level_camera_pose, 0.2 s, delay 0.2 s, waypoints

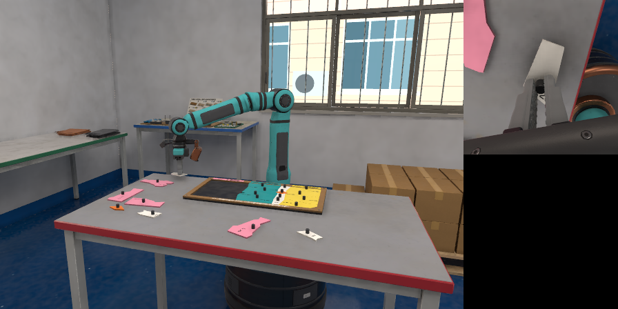R -254 438 1634, 0 100 0, -2 0 100, 10. Base. Camera 477, 0 21 98, 100 0 0
R436610658500600500498500600010 B500500500

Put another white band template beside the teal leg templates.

R442605656501600500507500600000
